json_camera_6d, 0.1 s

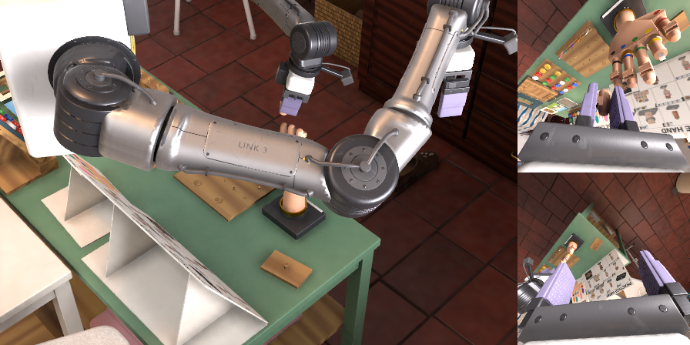R 302 -139 1275, 2 72 69, 14 69 -71, 94. L 67 -148 1657, -25 68 69, -9 69 -72, 21. Camera 1350, -2 -72 -69
{"right": {"position": [0.302, -0.139, 1.275], "rotation": [0.989, -0.111, 0.093, 0.144, 0.685, -0.714], "gripper": 0.094}, "left": {"position": [0.067, -0.148, 1.657], "rotation": [0.965, 0.239, 0.110, -0.090, 0.692, -0.716], "gripper": 0.021}}

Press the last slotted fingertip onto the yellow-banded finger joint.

{"right": {"position": [0.302, -0.138, 1.275], "rotation": [0.989, -0.112, 0.093, 0.145, 0.685, -0.714], "gripper": 0.094}, "left": {"position": [0.084, -0.135, 1.623], "rotation": [0.901, 0.426, -0.081, -0.367, 0.649, -0.667], "gripper": 0.000}}
